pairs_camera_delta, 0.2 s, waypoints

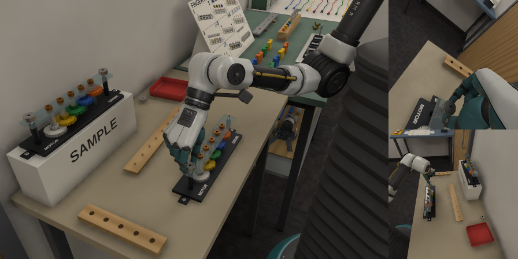R -11 82 766, 0 80 60, -53 51 -68, 10, tips 14 29 125, 15 64 125, 7 44 64, -10 41 57, -22 41 52. Base. Camera 608, 0 -81 -59

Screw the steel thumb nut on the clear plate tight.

position x=+0 y=+0 z=-1 rotation rx=-0.1 ry=+0.0 rz=+0.0 grip=-10 thumb thumb_x=+1 thumb_y=+7 thumb_z=-2 index index_x=+1 index_y=-7 index_z=-2 middle middle_x=+0 middle_y=+1 middle_z=+0 ring ring_x=+0 ring_y=+1 ring_z=+0 little little_x=+0 little_y=+0 little_z=-1 | base forward=+0 left=+0 turn_left=+0.0
